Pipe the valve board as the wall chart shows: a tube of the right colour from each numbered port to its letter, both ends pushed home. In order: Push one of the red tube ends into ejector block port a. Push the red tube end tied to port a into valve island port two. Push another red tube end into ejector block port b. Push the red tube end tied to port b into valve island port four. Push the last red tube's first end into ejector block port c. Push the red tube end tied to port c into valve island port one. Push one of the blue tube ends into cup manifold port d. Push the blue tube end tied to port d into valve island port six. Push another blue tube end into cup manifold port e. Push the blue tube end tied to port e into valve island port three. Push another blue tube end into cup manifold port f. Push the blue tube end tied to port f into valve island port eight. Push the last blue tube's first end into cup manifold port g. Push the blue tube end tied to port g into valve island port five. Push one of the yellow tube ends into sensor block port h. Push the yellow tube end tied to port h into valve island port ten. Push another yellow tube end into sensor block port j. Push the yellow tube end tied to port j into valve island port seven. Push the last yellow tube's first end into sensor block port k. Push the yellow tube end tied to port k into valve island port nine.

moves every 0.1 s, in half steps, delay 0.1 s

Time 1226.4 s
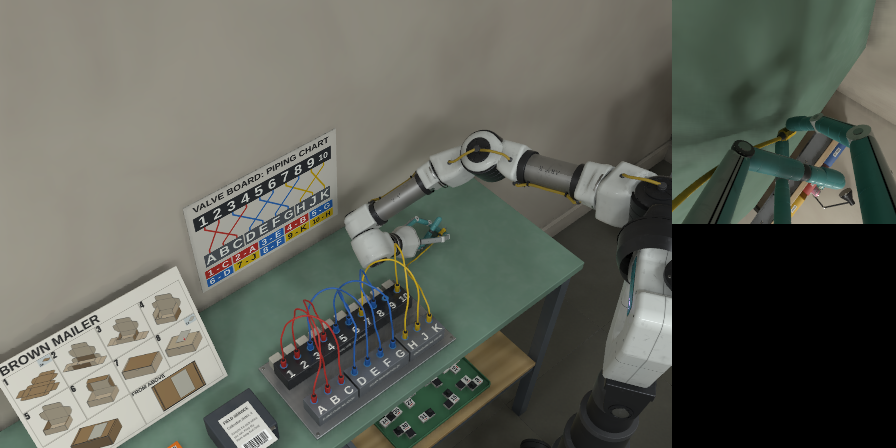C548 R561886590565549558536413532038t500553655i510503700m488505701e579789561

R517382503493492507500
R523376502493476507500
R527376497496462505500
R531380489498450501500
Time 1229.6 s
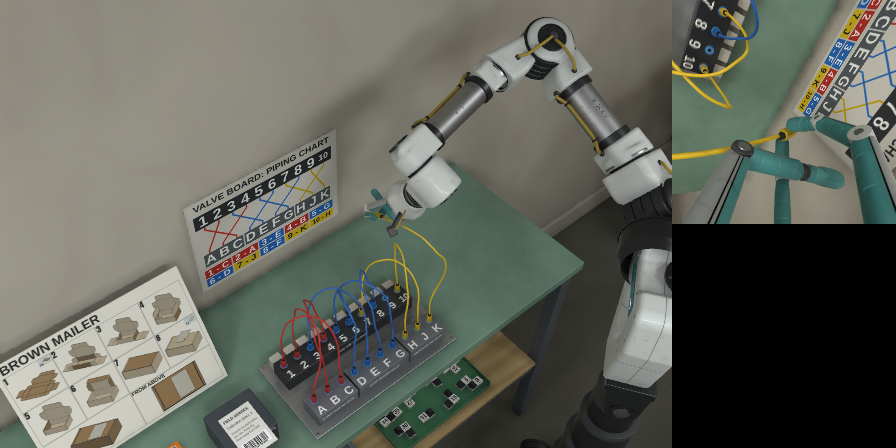C548 R516817539472587540449451571038t500553655i510504700m488505701e597729569

R479572519452498467500
R483570518452498467500
R487572516451498465500
R490574514452498464500
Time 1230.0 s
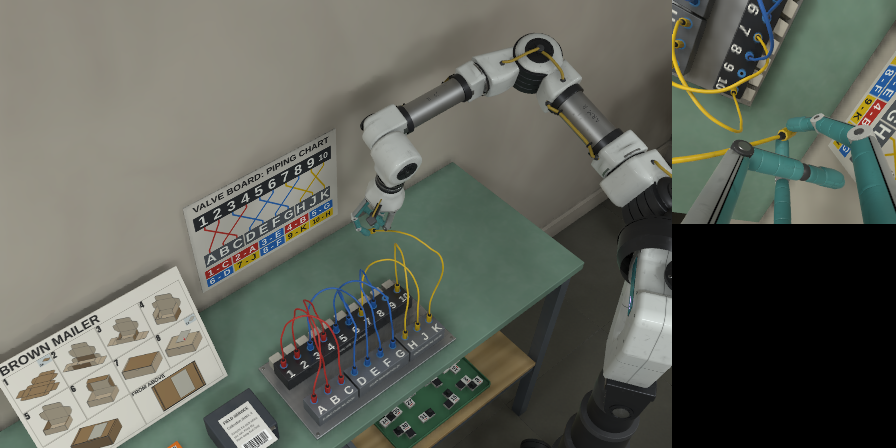C548 R513831540491599513441484579038t500553655i510504700m488505701e595743574

R492578510452498464500
R498582504454500463500e455592487
R502584499457502464500e448590477
R509586492463504462500
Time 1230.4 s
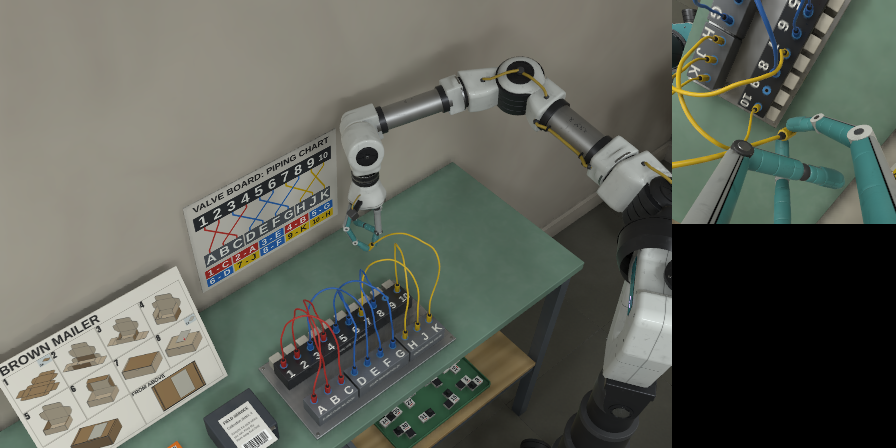C548 R513843541510599489441515579038t500553655i510504700m487505701e591755574

R515586483468506463500
R521582474477504472500
R524572467486504483500
R526560466
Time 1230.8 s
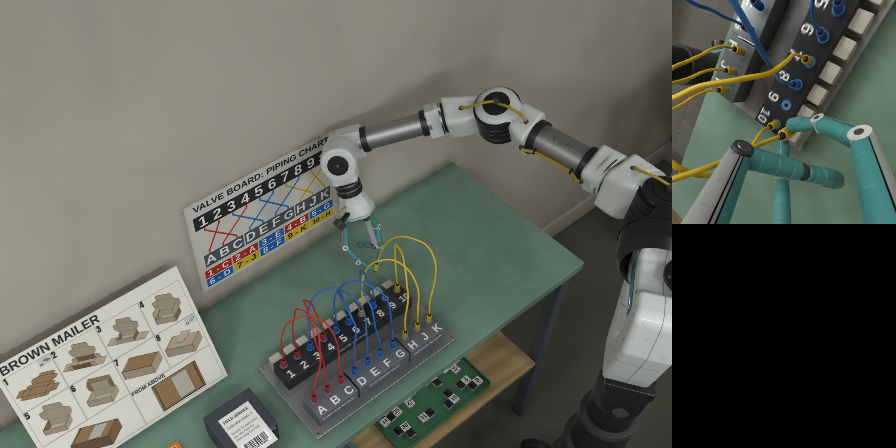C548 R517859537531589467450545574038t500553655i510504700m488505701e581772567

R525550469
R521538474500500500500
R517528479
R510514486
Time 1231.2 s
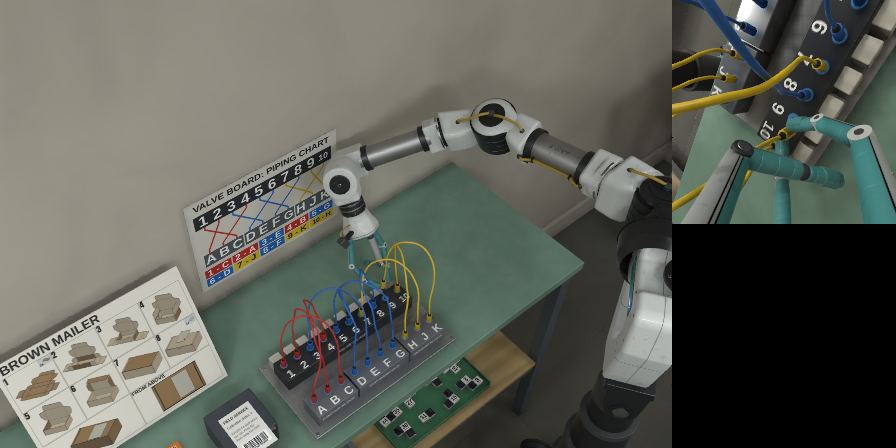C548 R521867532533588466451547574038t500553655i510504700m488505701e582776568

hold
hold
hold
R501500494504500495500
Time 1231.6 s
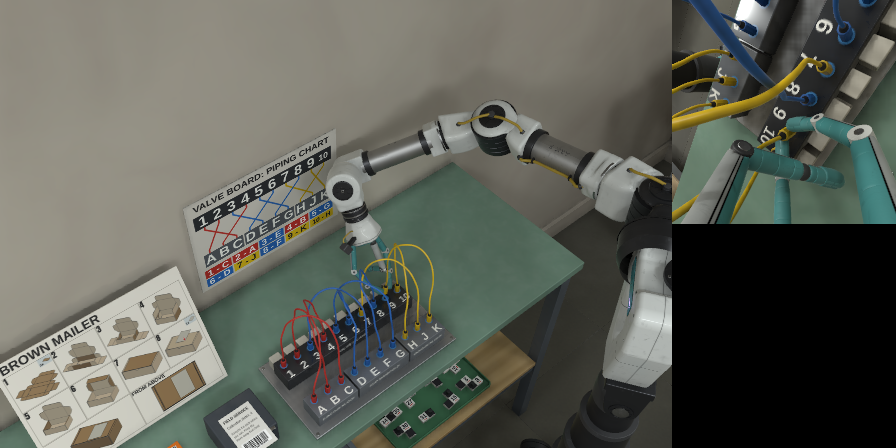C548 R521869531533588466451547574038t500553655i510504700m488505701e582777568

R501500490507500493500
R498502487512500489500
R498502487512500489500
R499504491
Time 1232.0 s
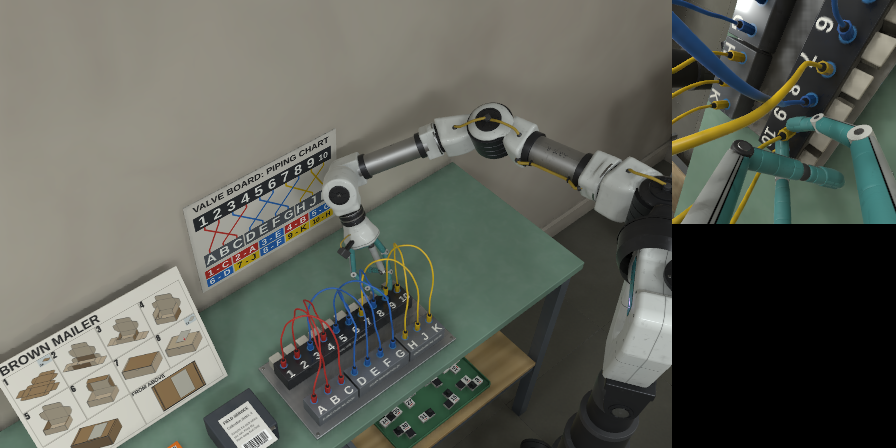C548 R521870530537588470454545576038t500553655i510504700m488505701e579777564

R501506494
R503508498
R503508498
R502506499
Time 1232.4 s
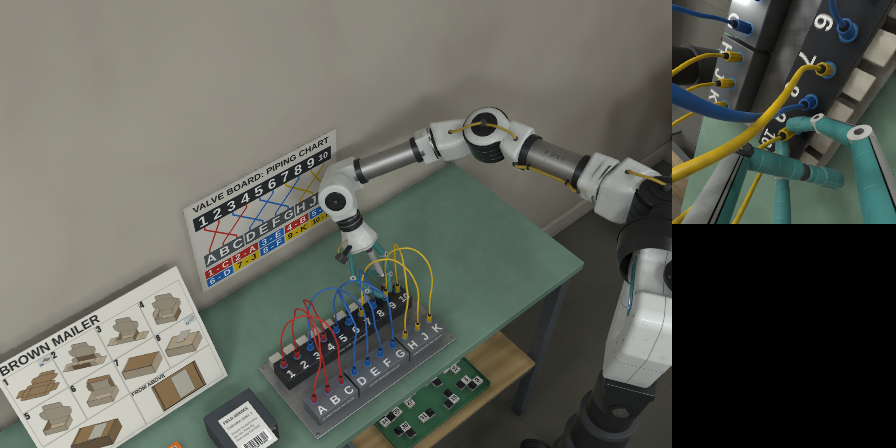C548 R522871530539588472454545577038t500553655i510504700m488505701e577777563

hold
hold
hold
hold
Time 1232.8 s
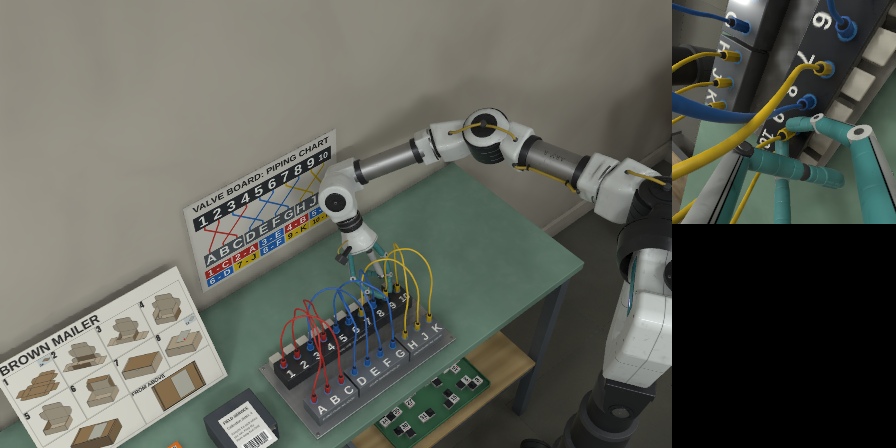C548 R521872530539588472454545577038t500553655i509504700m487505701e577778563

hold
R501502497i494499498
Ri494498498m505499499
hold
Rm505499499
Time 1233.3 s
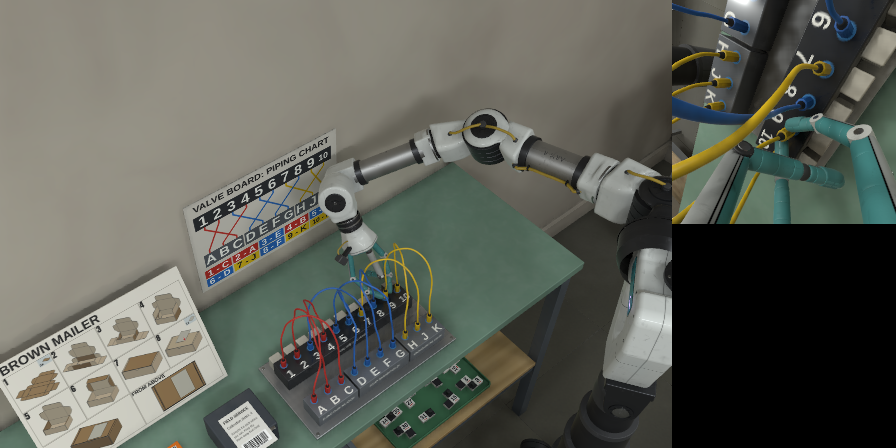C548 R521872530539588472454545577038t500553655i509503699m487504701e577778563

hold
hold
hold
R503498498
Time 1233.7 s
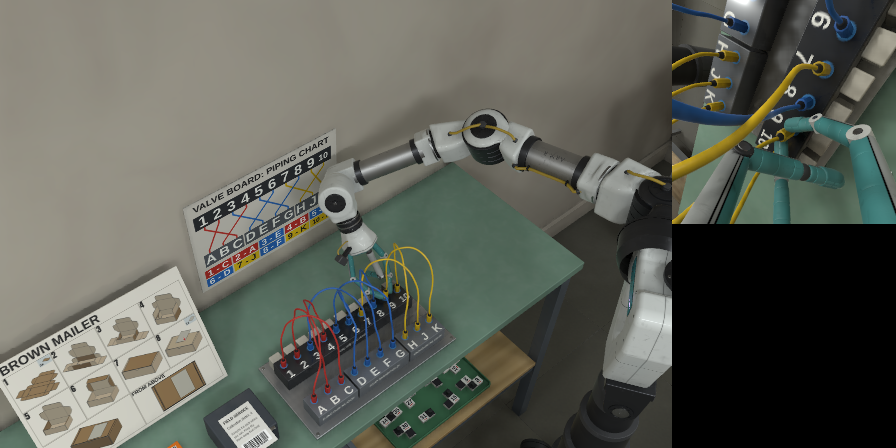C548 R521872530539588472454545577038t500553655i508502699m487504701e577778562

R504498499
hold
hold
hold
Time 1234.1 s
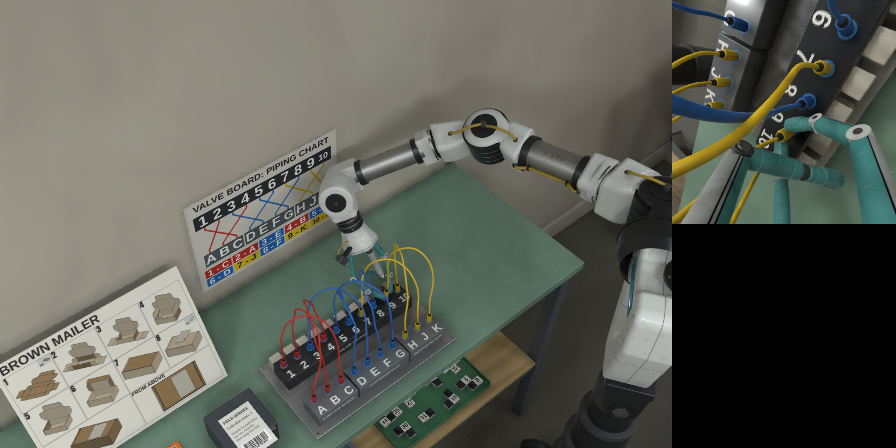C548 R522872530539588472454545577038t500553655i509502699m487504701e577778563

hold
hold
R503500498
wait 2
Ri495503501m513498497
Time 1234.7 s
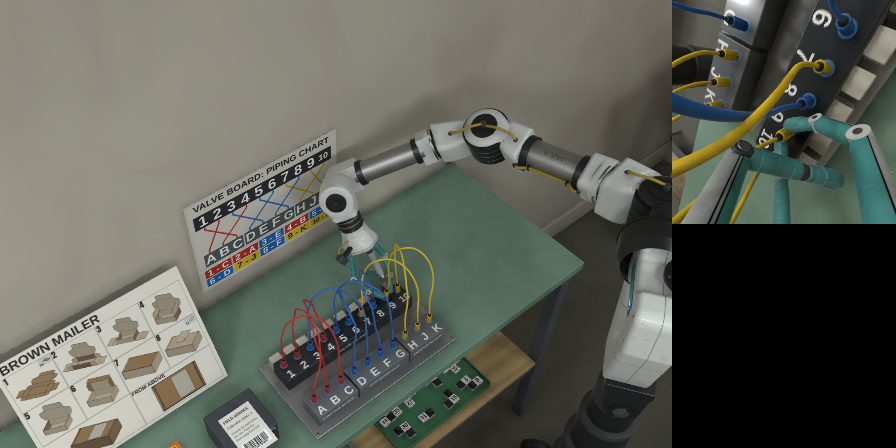C548 R522872530539588472454545577037t500553655i508502699m487504701e578778563

Ri492504502m518498495
Ri489506501m521500494
Ri483505499m522500493
Ri477502494m521499493
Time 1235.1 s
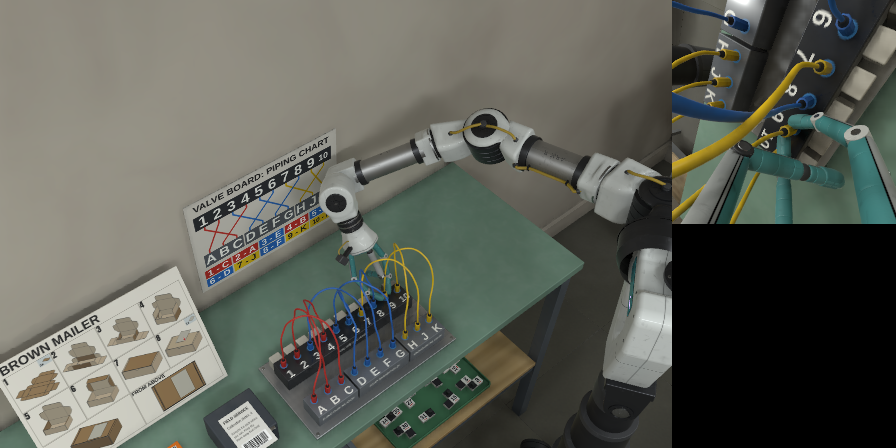C548 R522872530539588472454545577038t500553655i513505704m493505700e578778563

Ri477502493
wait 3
R504502499
R506504501
hold
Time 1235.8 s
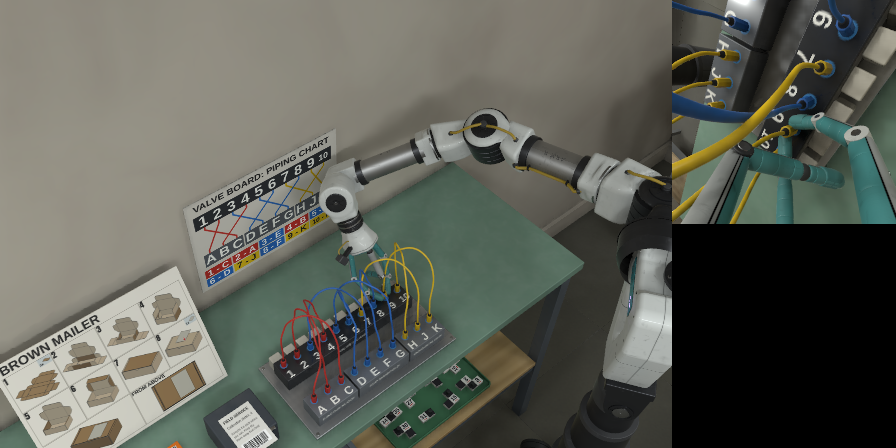C548 R522872530538588472454545577038t500553655i513505703m493505700e578778563

hold
R506504501
R507504503
hold
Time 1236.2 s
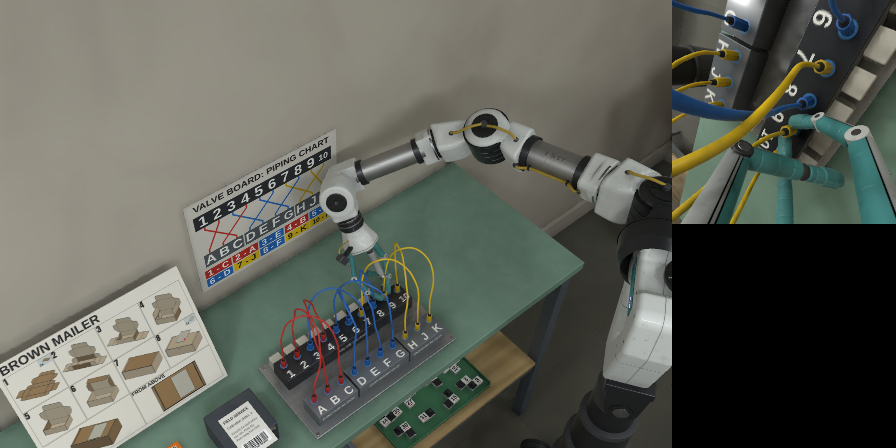C548 R522872530538588471454545577037t500553655i513505703m493505700e578778563

hold
hold
R508504502
R508506502
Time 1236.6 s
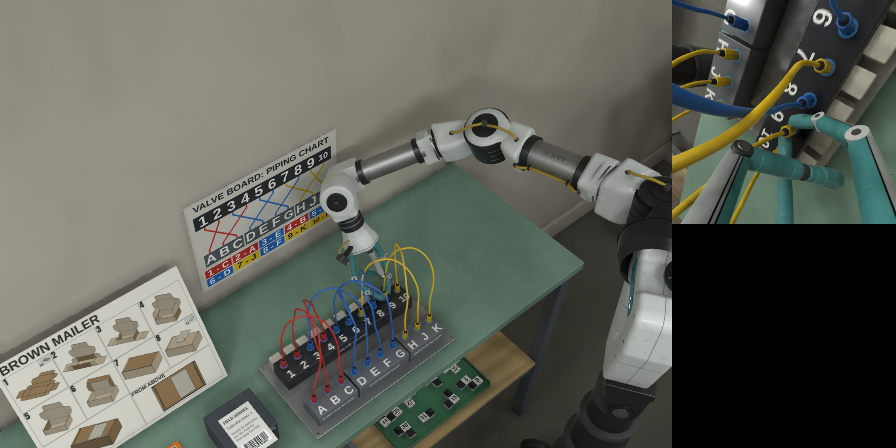C548 R522872530538588471454545577037t500553655i513505703m493505700e578778563

Rm501498499
Ri481502495m502495498
R507504500m505494498
Rm513492495
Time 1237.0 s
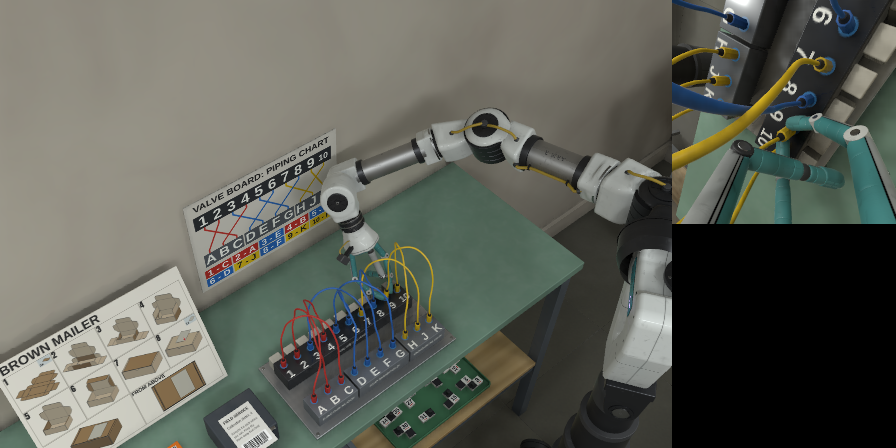C548 R522873530538588471454545577038t500553655i510503702m488505701e578778564

Rm517492494
Rm518494494
R506500498
R502500496
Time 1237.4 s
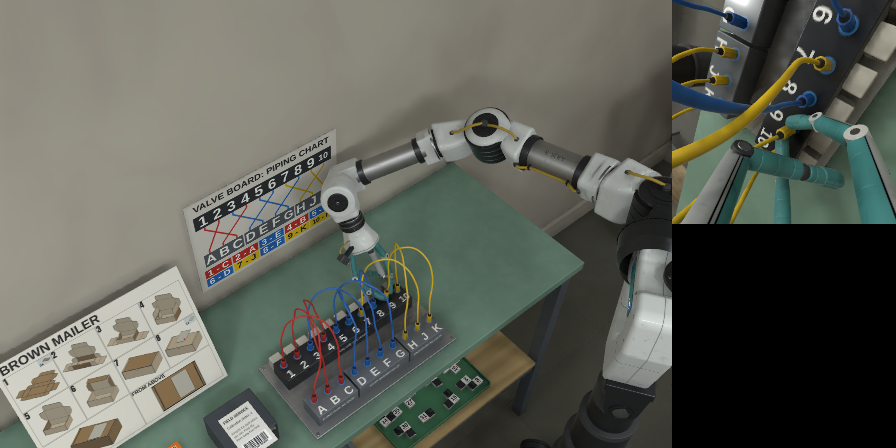C548 R522873531538588471454545577037t500553655i511503702m490504701e579778564

hold
hold
R502500496
hold
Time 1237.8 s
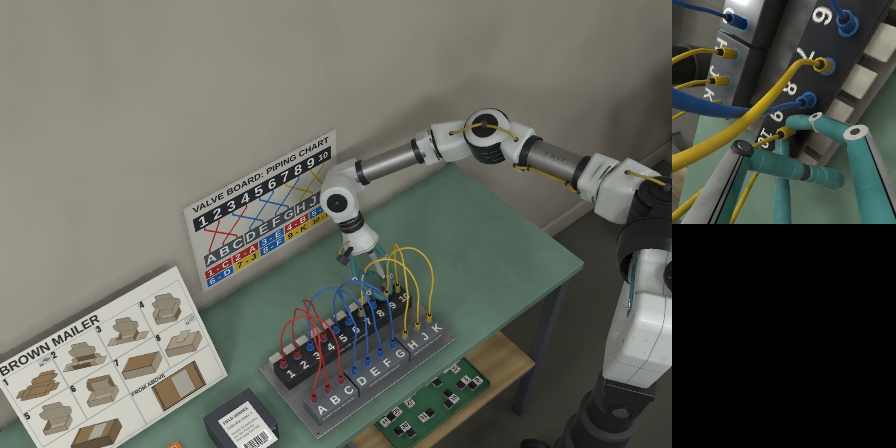C548 R522873530538588472454545577037t500553655i511503702m490504701e578778563

hold
Ri507504500m493504500
Ri510505500m491506500
hold
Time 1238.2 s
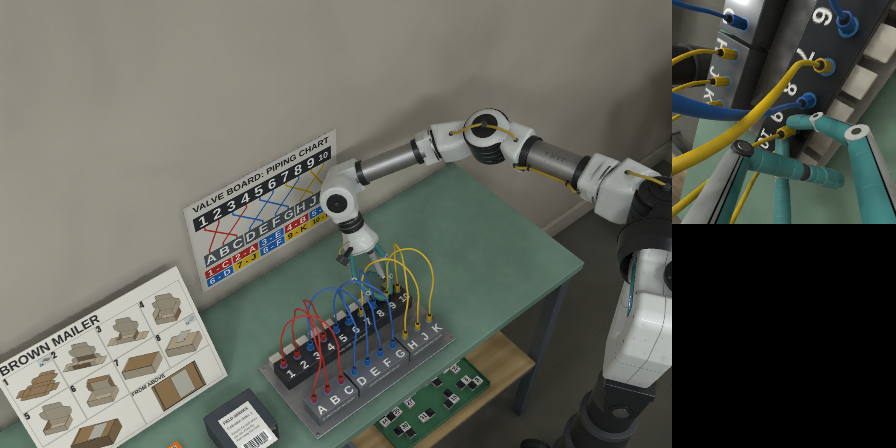C548 R522873530538588472454545577040t500553655i513504702m488505700e578778563

Ri504502500m496503500
Ri498501499m502500500
Ri496500498m503499499
R501498497i496500498
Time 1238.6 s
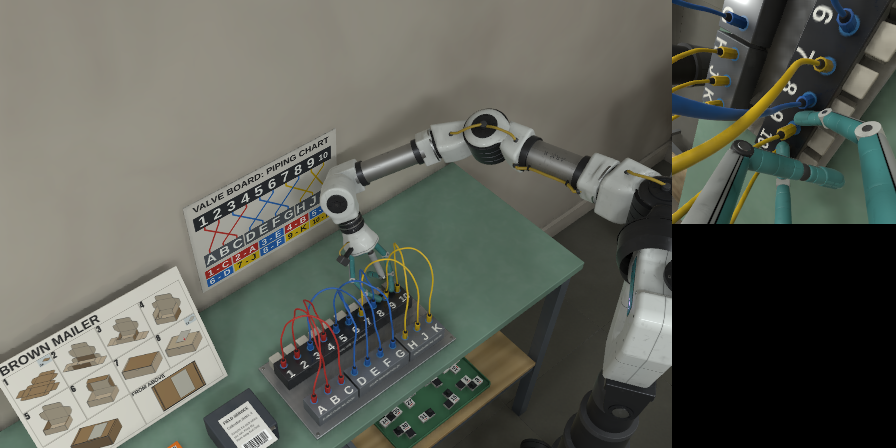C548 R522873530539588472454545577048t500553655i518508701m484509700e578779563

Rm501500499
Ri499501500
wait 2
R505486497498500511500
R509476496496498522500
R512466497494498528500
